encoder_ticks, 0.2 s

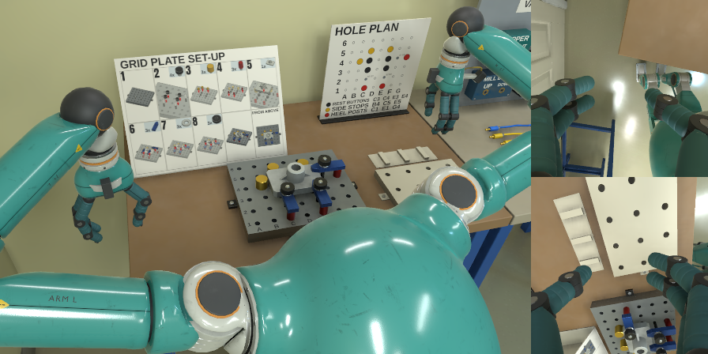R joints 141 122 -86 112 -68 114 48, 333 -469 186, 0 1 -100, -91 42 1, 60, tips 0 -39 146, 12 38 146, -12 37 147. L joints 137 104 -74 128 -56 104 -38, 339 299 187, 0 0 -100, -10 -99 0, 54, tips 0 36 145, 12 -34 146, -12 -35 146. Torso joints 380. Base. Camera -269 360 787, 65 -39 -65, -49 -87 3
3655,3442,1071,3327,1271,3345,2593,60,0,-39,146,12,38,146,-12,37,147,3603,3234,1204,3503,1414,3237,1621,54,0,36,145,12,-34,146,-12,-35,146,380,0,0,2048

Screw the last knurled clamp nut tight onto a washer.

3638,3445,1086,3325,1272,3345,2587,60,0,-39,146,12,39,147,-12,38,147,3604,3233,1205,3502,1415,3238,1621,54,0,37,145,12,-34,146,-12,-36,146,379,0,0,2048
